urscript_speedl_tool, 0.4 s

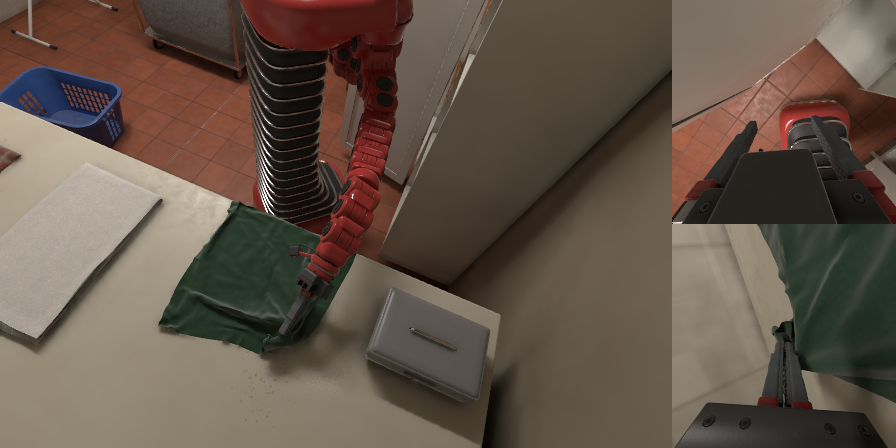R -15 784 211, -47 45 -76, 49 85 20, 2. L 335 1053 1437, 0 100 0, 38 0 -92, 80. Camera 1750, 10 84 53, 99 -12 0

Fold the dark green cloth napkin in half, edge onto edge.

speedl(in_tool([0.009, 0.000, 0.002, 0.01, 0.02, 0.20]), a=5) # right
rq_move(247) # right
speedl(in_tool([0.000, 0.000, 0.000, 0.00, 0.00, 0.00]), a=5) # left
rq_move(0) # left
